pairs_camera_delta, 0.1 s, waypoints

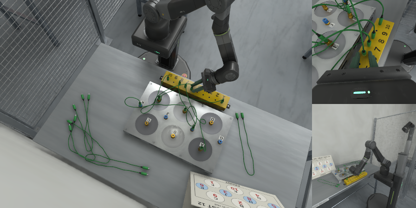R 209 -88 1259, -70 31 64, -7 -93 37, 25. Base. Camera 1195, 0 -38 -93

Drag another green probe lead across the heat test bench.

position x=+17 y=-8 z=-20 rotation rx=-0.6 ry=+0.3 rz=+0.1 grip=-8 | base forward=+0 left=+0 turn_left=-0.1
